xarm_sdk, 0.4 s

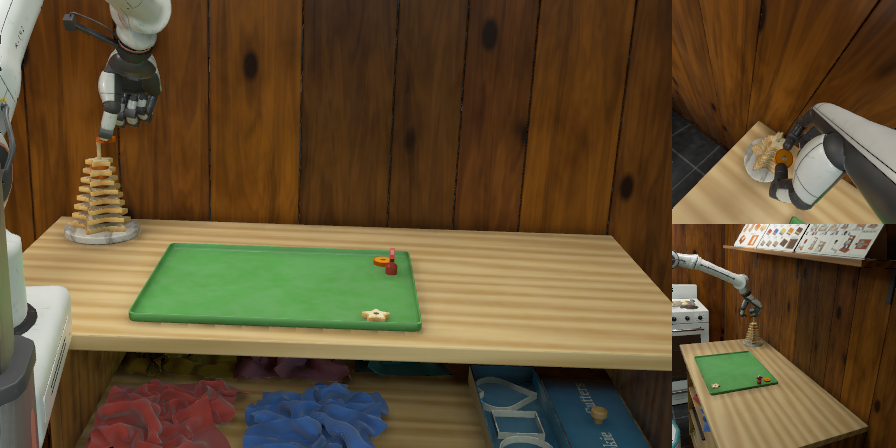R 790 -113 202, -11 22 -97, 99 -1 -11, 15, tips 24 41 155, 25 90 156, 9 64 89, -14 61 79, -31 60 72. Base. Camera -947 -254 573, 94 -17 -29, -17 -99 3
arm.set_servo_cartesian([789.9, -112.9, 201.6, -173.5, -12.8, 88.0])
arm.set_gripper_position(92)
arm.move_thumb(24.2, 40.8, 154.6)
arm.move_index(25.2, 90.3, 156.1)
arm.move_middle(9.2, 63.6, 88.9)
arm.move_ring(-14.2, 61.2, 79.5)
arm.move_little(-31.1, 59.5, 72.2)
base.move(0.0, 0.0, 0.0)

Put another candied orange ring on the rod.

arm.set_servo_cartesian([844.0, -94.5, 205.1, -173.8, -12.6, 85.2])
arm.set_gripper_position(3)
arm.move_thumb(24.5, 47.4, 152.2)
arm.move_index(25.5, 84.7, 154.0)
arm.move_middle(9.1, 63.6, 88.8)
arm.move_ring(-14.6, 60.9, 79.5)
arm.move_little(-30.3, 59.1, 72.7)
base.move(-0.2, 0.0, 0.0)
